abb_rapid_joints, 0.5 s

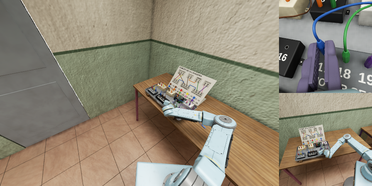R joints 50 91 75 117 53 -116 144, 658 -104 101, 80 -50 -35, -53 -85 0, 9. Torso joints 590. Base. Camera 25 190 747, 76 5 -65, 6 -100 0
MoveAbsJ [49.7,91.0,75.2,116.6,53.1,-115.9,143.8], vmax, fine, tool0;
g_MoveTo 8.9;
Set_torso [589.5];
Set_base [0.0,0.0,0.0];

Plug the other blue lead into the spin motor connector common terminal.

g_MoveTo 0.1;
